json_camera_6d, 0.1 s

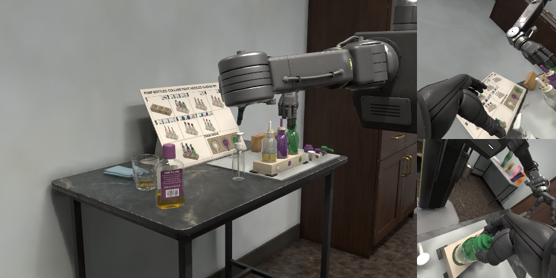R 285 -50 1477, 1 98 20, -23 20 -95, 26, tips 13 20 104, 20 59 105, 5 58 105, -8 34 55, -18 33 50. L 85 -87 1292, -7 62 78, 10 78 -62, 80, tips 13 7 104, 18 -86 105, 3 -85 106, -11 -86 103, -24 -86 87. Base. Camera 397, -1 -98 -20
{"right": {"position": [0.285, -0.050, 1.477], "rotation": [0.972, 0.040, -0.231, -0.235, 0.199, -0.951], "gripper": 0.026, "thumb": [0.013, 0.020, 0.104], "index": [0.020, 0.059, 0.105], "middle": [0.005, 0.058, 0.105], "ring": [-0.008, 0.034, 0.055], "little": [-0.018, 0.033, 0.050]}, "left": {"position": [0.085, -0.087, 1.292], "rotation": [0.993, -0.033, 0.111, 0.095, 0.781, -0.618], "gripper": 0.080, "thumb": [0.013, 0.007, 0.104], "index": [0.018, -0.086, 0.105], "middle": [0.003, -0.085, 0.106], "ring": [-0.011, -0.086, 0.103], "little": [-0.024, -0.086, 0.087]}, "base": [0.000, 0.000, 0.000]}

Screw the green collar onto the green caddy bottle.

{"right": {"position": [0.285, -0.044, 1.479], "rotation": [0.968, 0.043, -0.248, -0.251, 0.198, -0.947], "gripper": 0.009, "thumb": [0.021, 0.069, 0.072], "index": [0.017, 0.031, 0.093], "middle": [0.004, 0.032, 0.091], "ring": [-0.008, 0.034, 0.053], "little": [-0.017, 0.033, 0.048]}, "left": {"position": [0.085, -0.086, 1.292], "rotation": [0.993, -0.033, 0.111, 0.095, 0.782, -0.616], "gripper": 0.080, "thumb": [0.013, 0.007, 0.105], "index": [0.018, -0.086, 0.105], "middle": [0.004, -0.086, 0.106], "ring": [-0.011, -0.086, 0.102], "little": [-0.023, -0.086, 0.087]}, "base": [0.000, 0.000, 0.000]}
